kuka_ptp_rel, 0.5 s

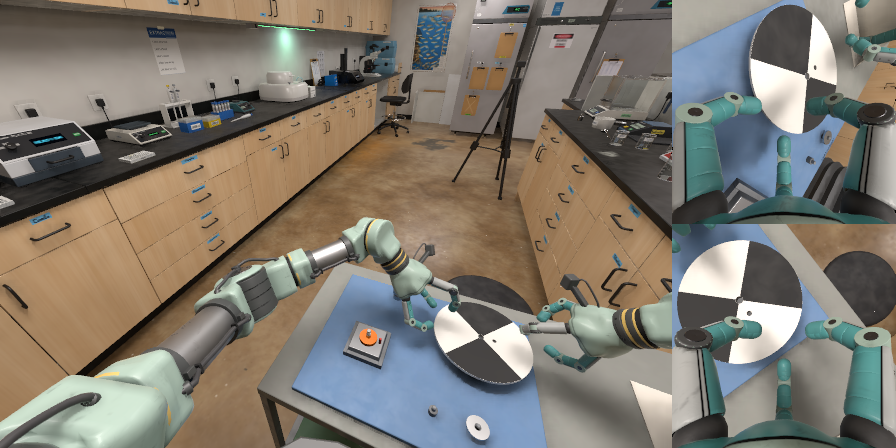R joints 61 49 -60 93 -117 73 -99, 601 -211 94, 35 50 -79, 46 -83 -31, 53, tips 0 -35 137, 30 17 137, -30 17 137. L joints 63 20 -60 73 -110 82 -74, 584 -19 82, 0 -71 -71, 0 -71 71, 55, tips 0 35 136, 31 -18 137, -31 -18 137. Torso joints 322. Base. Camera 109 34 597, 77 33 -54, 39 -92 0

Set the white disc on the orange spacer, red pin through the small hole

R: PTP_REL {A1 -0.98, A2 -0.15, A3 1.23, A4 0.05, A5 -0.58, A6 0.28, A7 -0.72}
R: GRIP(55.8)
R: SET_thumb({thumb_x 0.0, thumb_y -0.7, thumb_z 0.2})
L: PTP_REL {A1 -0.05, A2 -0.01, A3 -0.01, A4 -0.02, A5 -0.01, A6 -0.04, A7 -0.03}
L: GRIP(55.6)
